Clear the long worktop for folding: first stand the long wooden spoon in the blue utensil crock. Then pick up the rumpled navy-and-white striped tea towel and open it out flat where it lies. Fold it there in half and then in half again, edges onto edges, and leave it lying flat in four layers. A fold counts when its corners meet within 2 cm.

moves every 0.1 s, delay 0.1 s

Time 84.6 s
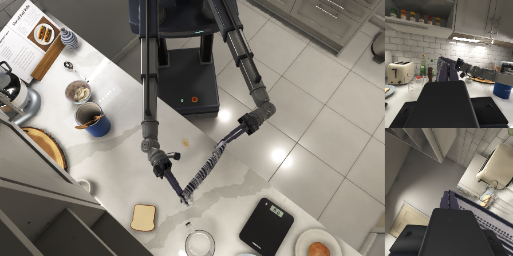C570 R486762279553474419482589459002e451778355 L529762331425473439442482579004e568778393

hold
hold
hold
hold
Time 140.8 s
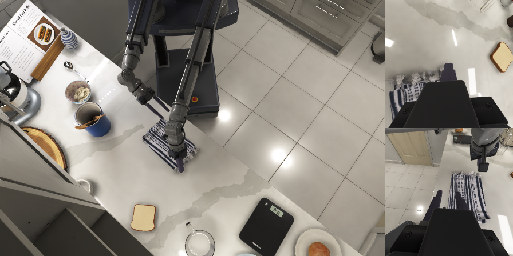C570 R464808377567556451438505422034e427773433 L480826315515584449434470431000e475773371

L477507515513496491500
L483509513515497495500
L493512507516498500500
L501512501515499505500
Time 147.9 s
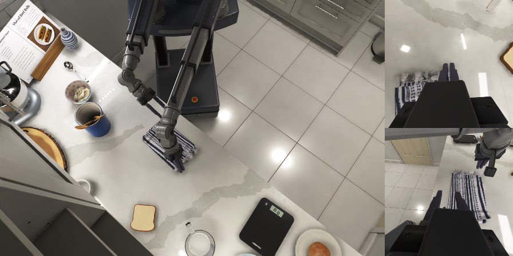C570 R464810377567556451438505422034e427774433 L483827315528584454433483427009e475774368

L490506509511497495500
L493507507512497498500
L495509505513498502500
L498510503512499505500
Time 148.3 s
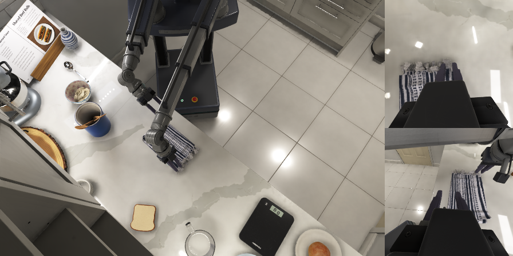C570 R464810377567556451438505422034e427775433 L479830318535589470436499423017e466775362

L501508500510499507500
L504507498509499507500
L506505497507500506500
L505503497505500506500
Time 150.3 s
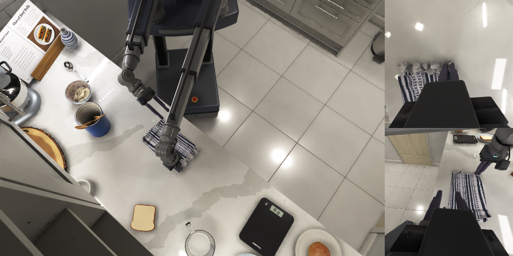C570 R464810377567556451438505422034e427775433 L481835317522597488437505423005e474775348

L501499500
hold
hold
L501499500500500500497
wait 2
L501499500500500500509
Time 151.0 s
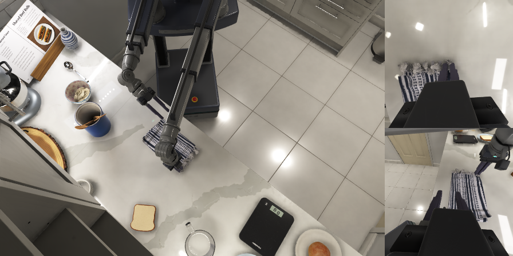C570 R464810377567556451438505422034e427775433 L481835317522597489437505423003e474775348

hold
hold
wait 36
L500499500500500500504
L501496500497500496500
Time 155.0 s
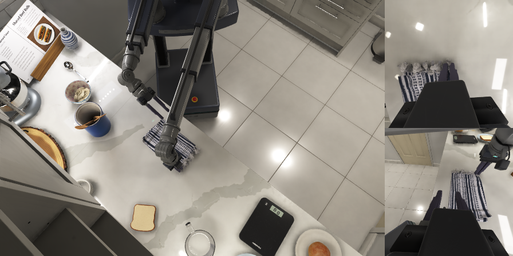C570 R464810377567556451438505422034e427775433 L481835317522597489437505423005e474775348

L501493499493501493505
L504489498488501492500
L508486497484501494504
L510485498482503498500
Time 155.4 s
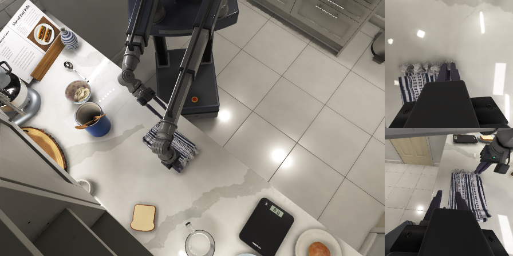C570 R464810377567556451438505422034e427775433 L482833316530592477436501423013e471775357

L511484499481504501503
L514484501481504504500
L516484502482504507504
L519484504484505509500
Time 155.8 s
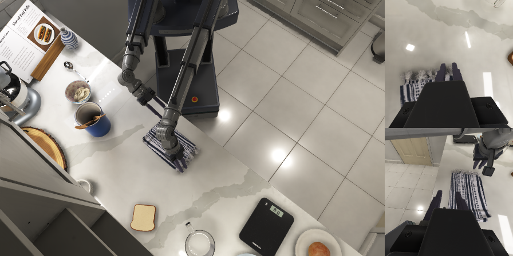C570 R464810377567556451438505422034e427775433 L487828316527584454433482428016e477775369

L520484505485505511504
L521484506486506513500
L521485506489506514500
L519488506492505513500
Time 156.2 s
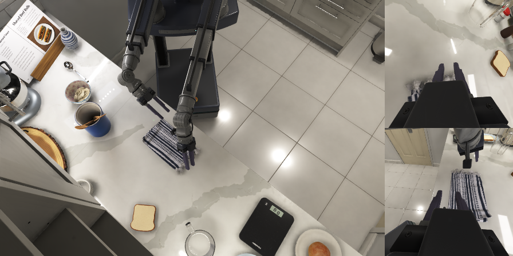C570 R464810377567556451438505422034e427775433 L495822318511575435433457439024e493775383

L514491505495504509500
L508494503497502505500
L502497501499501502505
hold
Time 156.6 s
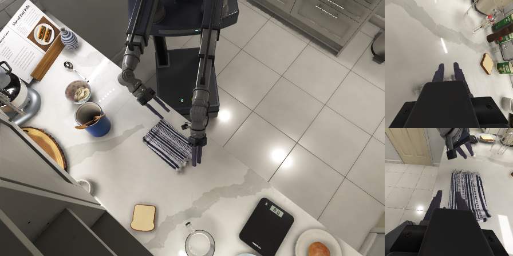C570 R464810377567556451438505422034e427775433 L501818320497569428437442448024e506775389

hold
hold
hold
L501499501500500500497
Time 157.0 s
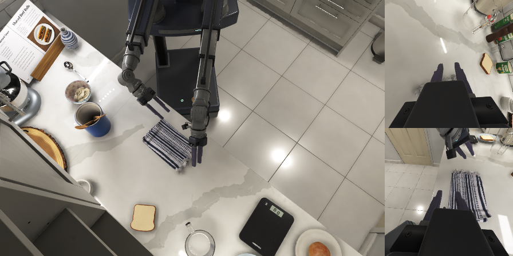C570 R464810377567556451438505422034e427775433 L501818319496569428437442448029e507775389

hold
hold
L500499500500500500507
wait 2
L496503499502498496490
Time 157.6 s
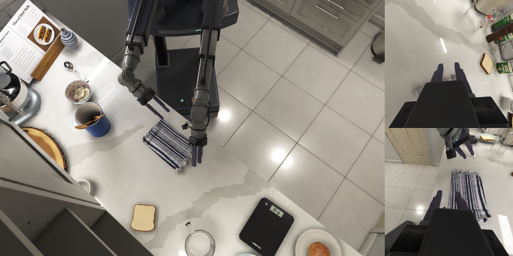C570 R464810377567556451438505422034e427775433 L501818319496569428437442448026e507775389

L491507497505495493483
L486511495509493490500
L485513494512492489474
L484514494513491489500
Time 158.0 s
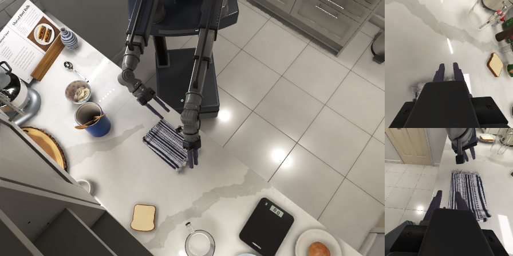C570 R464810377567556451438505422034e427775433 L496822318509575435436455438017e498775385

L485513495515491490500
L486513496516491492500
L486512497516491495500
L486511497516490497500
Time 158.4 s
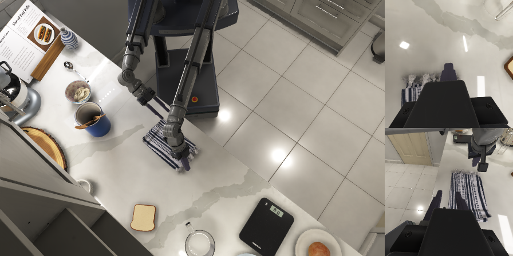C570 R464810377567556451438505422034e427775433 L490828316527585455440479423000e481775370

L487510498516490499500
L491510499515493503500
L496509500513497506500
L499507501509499507500
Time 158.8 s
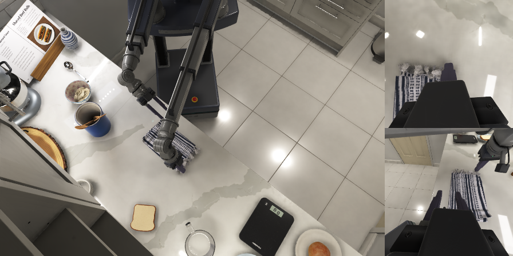C570 R464810377567556451438505422034e427775433 L485833315531593478450496414000e473775354

L500505501506500507500
L500503501504500506500
L500501500503500504500
L501500500
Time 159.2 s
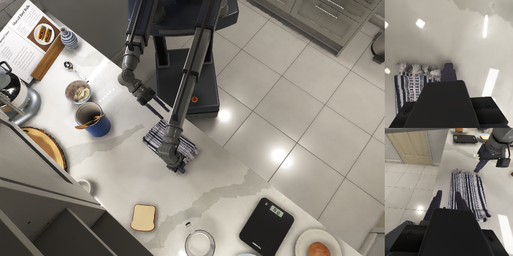C570 R464810377567556451438505422034e427775433 L485835315522597487450500413000e478775347

hold
L500499500500500501500
hold
hold
L499499501
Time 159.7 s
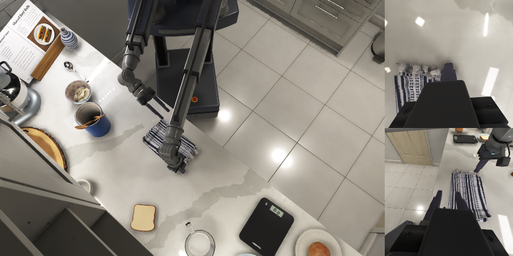C570 R464810377567556451438505422034e427775433 L485835315521597487450499413000e478775347

L498499501
L496499501
L494499502
L493499502
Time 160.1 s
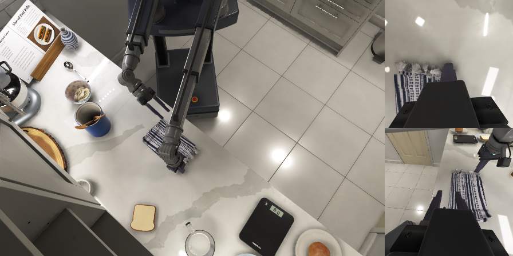C570 R464810377567556451438505422034e427775433 L483835315521597487450499413000e477775347

L493499501
L494499501
L496499501
hold
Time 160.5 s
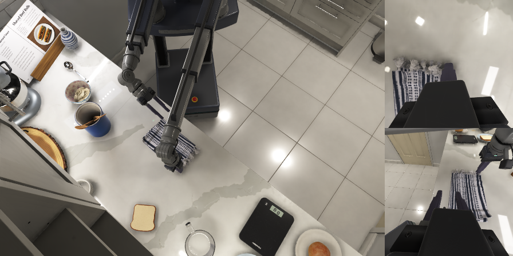C570 R464810377567556451438505422034e427775433 L482835316521597487450500413000e475775348

hold
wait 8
L499497500498500496500
L500494499495500493514
L504490497491502492507
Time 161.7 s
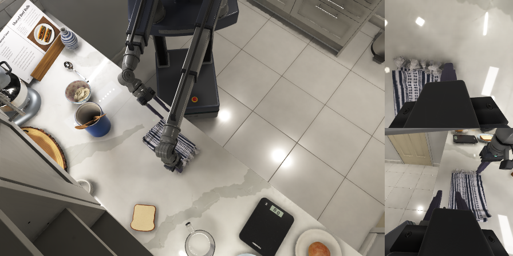C570 R464810377567556451438505422034e427775433 L481835316523596487450500413000e474775348

L509487496487504492510
L513486496485505495500
L514486498484506499509
L516486500483507502500
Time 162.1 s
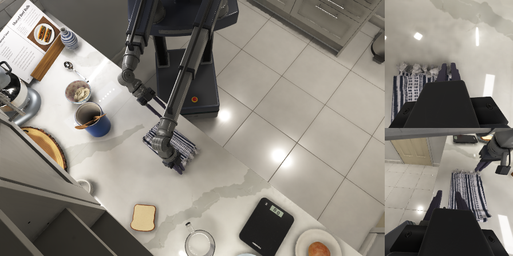C570 R464810377567556451438505422034e427775433 L484831314532590470446491416008e472775357

L518485502484507504515
L520485504485507505500
L521485506486508507505
L523485507487508509500
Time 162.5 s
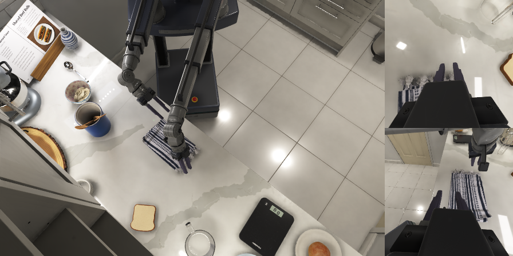C570 R464810377567556451438505422034e427775433 L493825315522580444439467428025e488775376

L524485507488508510506
L525485508489508511500
L525485509491509512500
L521488508493507510500
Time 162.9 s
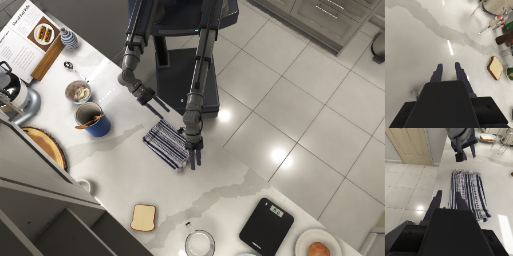C570 R464810377567556451438505422034e427775433 L502820317505572431437449441032e503775385

L515491506495505507500
L507494503
L502497501499501501505
hold
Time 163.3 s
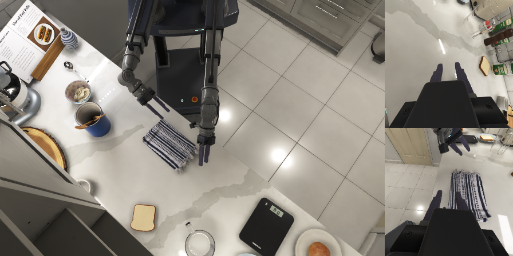C570 R464810377567556451438505422034e427775433 L508816320492567426439438451032e515775391

hold
hold
L501499501500500500505
hold
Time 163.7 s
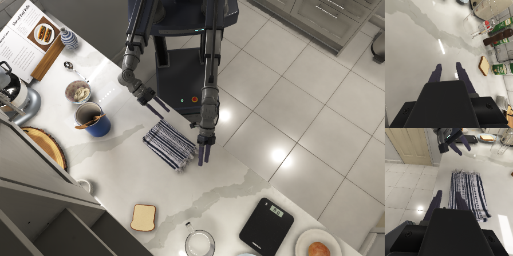C570 R464810377567556451438505422034e427775433 L508816320491566426439438451037e516775391

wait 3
L500499500500500501503
hold
L500499500500500500500
hold
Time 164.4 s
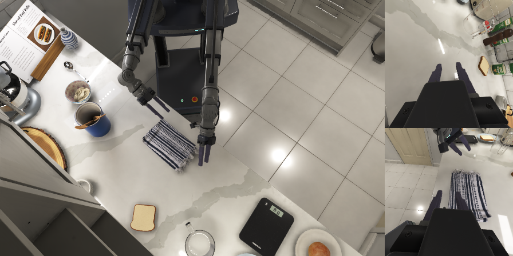C570 R464810377567556451438505422034e427775433 L508816320491567426440437451037e516775391

L500499501500500500503
L500499501500500500494
hold
hold
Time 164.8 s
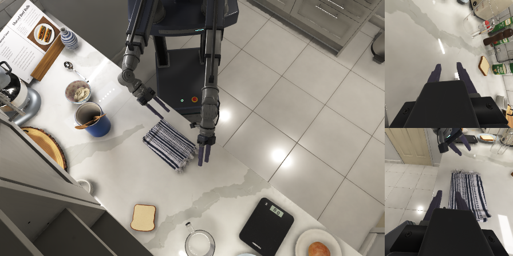C570 R464810377567556451438505422034e427775433 L508816320491567426439437451040e516775391

L496502499502501497494
L491505498503501493492
L485507497504502490500
L482508497506503488495
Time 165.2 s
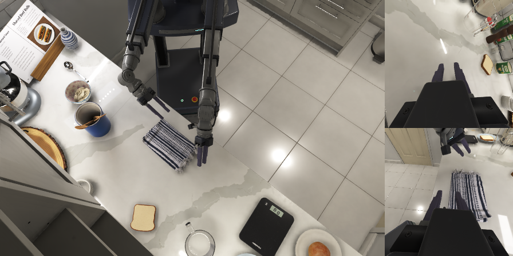C570 R464810377567556451438505422034e427775433 L505818319495569428435443450026e513775390

L482510497507504487500
L481510497507504488496
L481509498508504488500
L481509498508504488500
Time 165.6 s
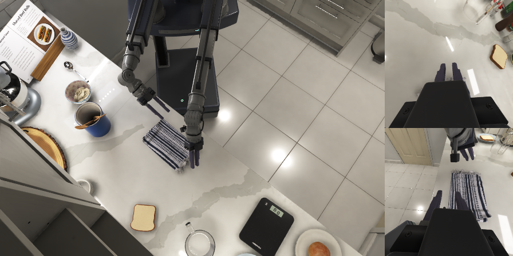C570 R464810377567556451438505422034e427775433 L497822318504576435423461449017e501775384

L481509498509504489500
L481509498509505490500
L480508499509505491500
L480507500510505491503
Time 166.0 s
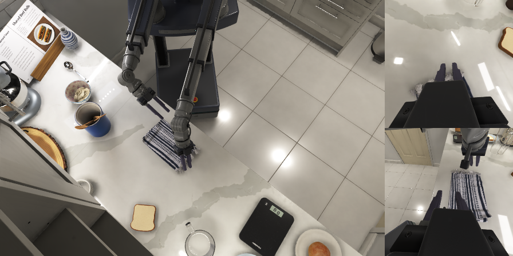C570 R464810377567556451438505422034e427775433 L489826317513583445415481451017e489775376

L479507501510506491500
L481507501511506492500
L487508501511504496500
L494509501511501501503
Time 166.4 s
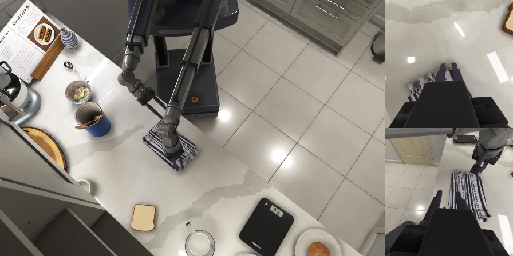C570 R464810377567556451438505422034e427775433 L480830317519588457410499457020e477775369

L500509500511500503494
L503507498510500503500
L505505497508500503500
L505503497506500503500
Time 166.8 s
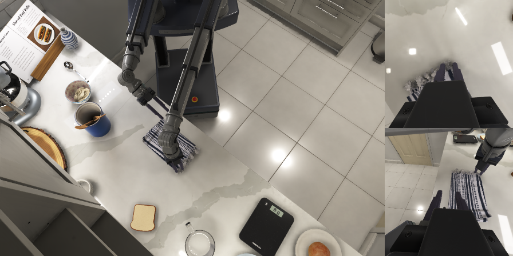C570 R464810377567556451438505422034e427775433 L480834316516594471410502457015e477775360

L505502497505500503500
L504502498505500502500
L503501499504500502500
L501501500503500502500
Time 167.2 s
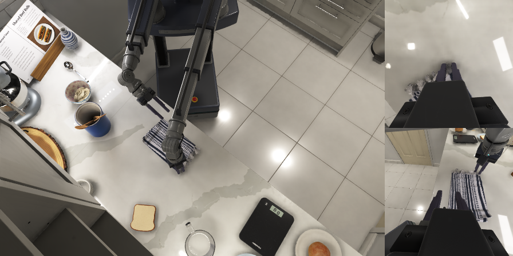C570 R464810377567556451438505422034e427775433 L482835315512597478409502458014e480775354

hold
L501500500501500501500
hold
hold
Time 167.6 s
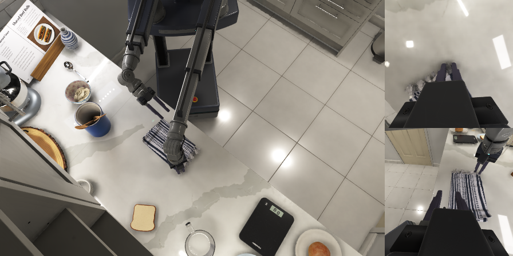C570 R464809377567556451438505422034e427774433 L482835315510597480409501458014e482774352

L500499500
L499499501
L497499502
L496499504
L495499504
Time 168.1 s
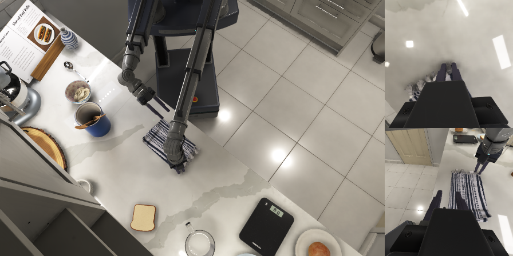C570 R465809377567556451438505422034e427775433 L482835315510597480409501457014e481775352

L495499504
L496499503
L496499503
hold
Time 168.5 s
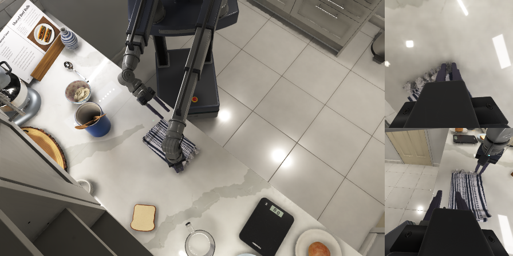C570 R464809377567556451438505422034e427775433 L480835316510597480409501458014e480775353

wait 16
L500499500
L501499499
L502499498
L503499497
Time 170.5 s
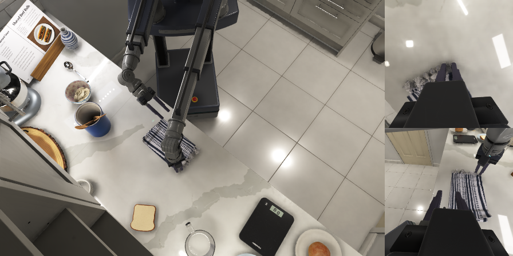C570 R464809377567556451438505422034e427775433 L480835317510597480409501458014e480775353

L504499496
L505499495500499499497
L505499496
L505499497500500500490
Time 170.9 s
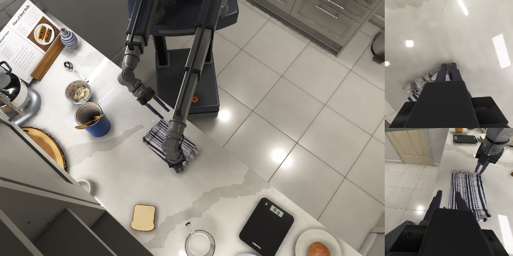C570 R464809377567556451438505422034e427775433 L481835316511597480410501457014e481775352

L505499498
L505499498
hold
L501499499500500499506
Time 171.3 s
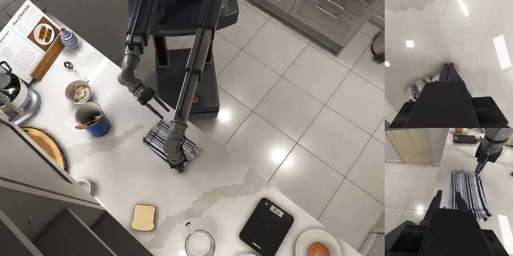C570 R464809377567556451438505422034e427775433 L482835315510597480410501457002e482775352

hold
L501499499500500500500
hold
hold
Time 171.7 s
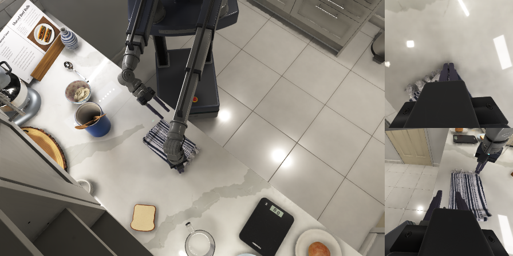C570 R464809377567556451438505422034e427775433 L482835315511597480410501457002e482775352

L501499499500500500497
hold
hold
L501499499500500500505
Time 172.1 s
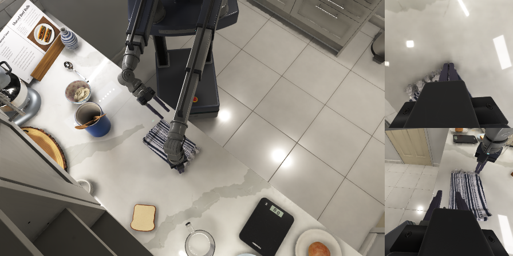C570 R464809377567556451438505422034e427775433 L483835315511597480410501457002e482775352

hold
hold
hold
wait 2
L501497499496500498504
